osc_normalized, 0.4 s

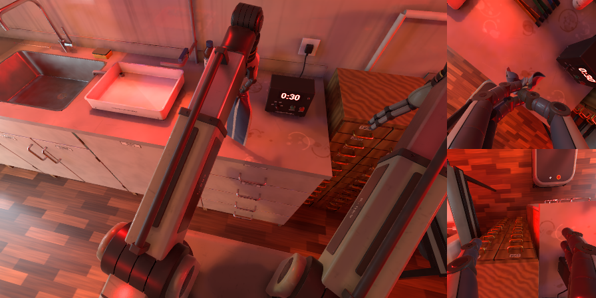R 531 -409 1155, 0 0 -100, 0 100 0, 126, tips 0 -75 146, 12 74 147, -12 74 147. L 581 73 1159, 19 1 -98, 64 -76 11, 0, tips 0 3 142, 12 -7 145, -12 0 143. Camera 31 15 1615, 56 12 -82, 21 -98 0

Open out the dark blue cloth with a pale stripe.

[0.000, 0.000, 0.000, 0.000, 0.000, 0.000, -1.00, 0.000, 0.000, 0.000, 0.000, 0.000, 0.000, 0.000, 0.000, 0.000, -0.052, -0.009, 0.000, -0.072, 0.030, 0.343, 1.00, 0.000, 0.000, 0.000, 0.000, 0.000, 0.000, 0.000, 0.000, 0.000]
